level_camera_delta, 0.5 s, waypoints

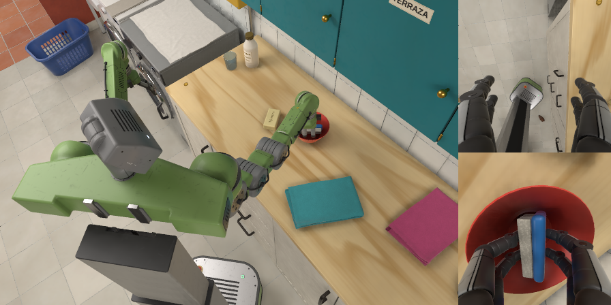R 188 1349 999, 12 97 20, 15 -22 96, 30, tips 18 -23 146, 18 23 146, -18 23 146, -18 -23 146. L -551 1099 1058, 0 100 0, 90 0 44, 126, tips 18 74 147, 18 -74 147, -18 -74 147, -18 74 147. Camera 1395, -11 83 55, 99 14 0

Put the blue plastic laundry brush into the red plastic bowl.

R500500500500500500507t500496501i500504501m500504500r500496501 L500500500
